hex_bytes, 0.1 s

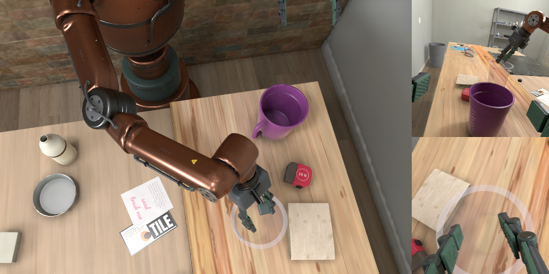R 151 848 92, 32 88 -36, -75 0 -66, 58. L 318 755 649, -5 12 -99, -99 11 7, 138. Camera 1039, 1 94 35, 100 -1 0

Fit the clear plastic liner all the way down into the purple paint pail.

7F280284D80080080093B800800800800800800000
